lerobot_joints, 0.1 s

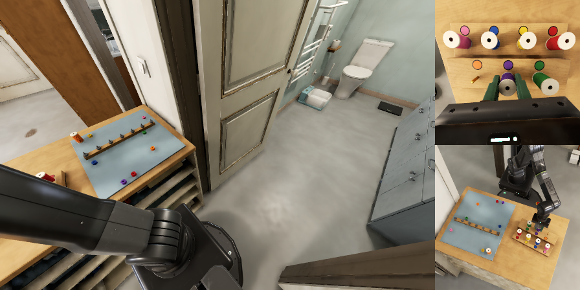R joints -46 36 78 -9 59 53, 513 331 86, 18 -1 -98, -4 -100 0, 29. Torso joints 396. Base. Head -45 48. Camera -113 -54 576, 47 -47 -74, -71 -71 0
{"j1.pos": -45.8, "j2.pos": 36.3, "j3.pos": 78.2, "j4.pos": -9.1, "j5.pos": 58.9, "j6.pos": 52.6, "grip.pos": 27, "t1.pos": 396.1, "forward.pos": 0.0, "left.pos": 0.0, "turn_left.pos": 0.0, "pan.pos": -45.1, "tilt.pos": 48.1}

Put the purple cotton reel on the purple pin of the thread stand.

{"j1.pos": -45.9, "j2.pos": 36.4, "j3.pos": 78.2, "j4.pos": -9.1, "j5.pos": 59.0, "j6.pos": 52.7, "grip.pos": 40, "t1.pos": 396.1, "forward.pos": 0.0, "left.pos": 0.0, "turn_left.pos": 0.0, "pan.pos": -45.1, "tilt.pos": 48.1}
